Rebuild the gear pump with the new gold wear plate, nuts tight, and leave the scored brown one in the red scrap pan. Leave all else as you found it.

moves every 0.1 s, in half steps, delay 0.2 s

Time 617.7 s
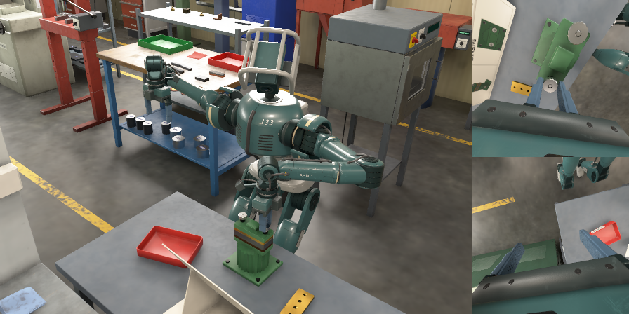C530 R429681634501600500575499433110e425661701 L526723514500600500543500590028e601672517

L498494501498500501515
L498494501498500501510
L500494500
hold
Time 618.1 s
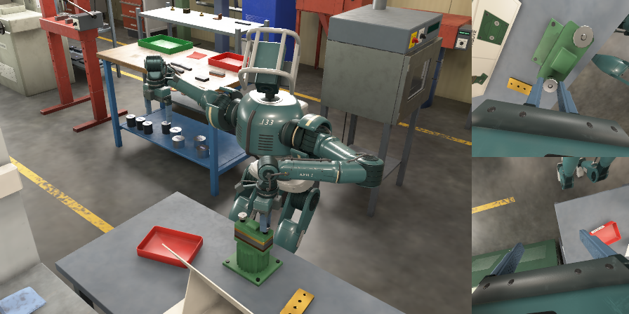C530 R429681634501600500575499433110e425661701 L526723514499600500538500592030e601672517

L502502499500508500500
L500502500500544500500
L500502500499582498500
L500500500499606498500
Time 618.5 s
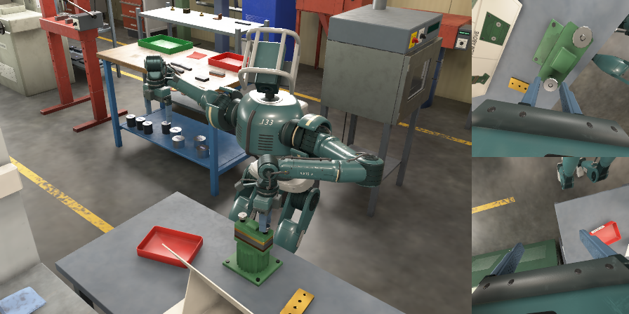C530 R429681634501600500575499433110e425661701 L526722514499600499540501592038e601672517

L500500500502616499500e500502500
L500502500502620499500
L500500500500620500500
L500500500500620500500e502502499
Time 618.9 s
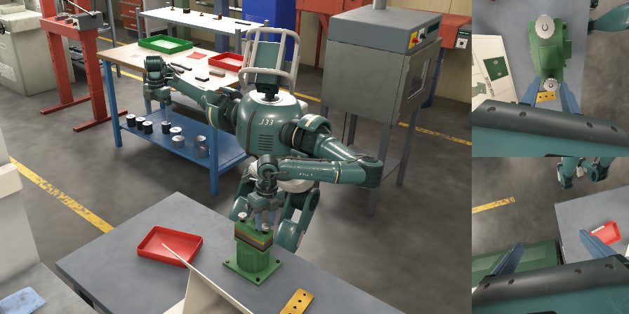C530 R429681634501600500575499433110e425661701 L526722514500600500591501542038e601673517

L500502500499620498500
L500502500499620498500
L500502500500620500500
L500500500500620500500e504500501
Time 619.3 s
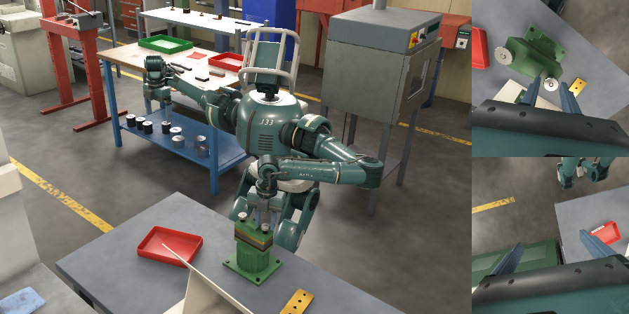C530 R429681634501600500575499433110e425660701 L526722514500600499590500456038e601674517

L500500500500620500500
L500500500499622498500
L500502500499620498500
L500500500500622500500e498498501
